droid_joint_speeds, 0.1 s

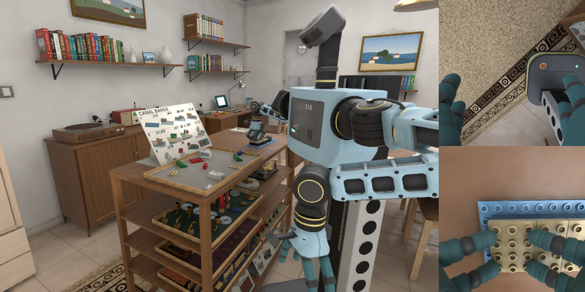R joints -59 29 84 101 -116 102 -89, 35 -656 24, 2 -3 -100, -80 -60 0, 28, tips 19 -21 107, 19 23 108, -19 23 108, -19 -20 107. L joints 72 100 -93 137 -103 74 -51, 283 345 -2, 0 0 -100, 0 -100 0, 112, tips 19 66 131, 19 -66 131, -19 -66 131, -19 66 131. Torso joints 670. Base. Camera 544 734 421, -19 -94 -27, -98 20 -2

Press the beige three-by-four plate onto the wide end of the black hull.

[-0.03, 0.01, -0.01, 0.03, 0.00, 0.02, 0.03, 0.89, 0.000, -0.015, 0.004, 0.000, 0.029, 0.011, 0.000, 0.024, 0.007, 0.000, -0.016, 0.003, 0.00, 0.01, -0.01, -0.02, 0.00, -0.02, -0.02, 0.00, 0.000, 0.000, 0.000, 0.000, 0.000, 0.000, 0.000, 0.000, 0.000, 0.000, 0.000, 0.000, 0.001, 0.000, 0.000, 0.00]
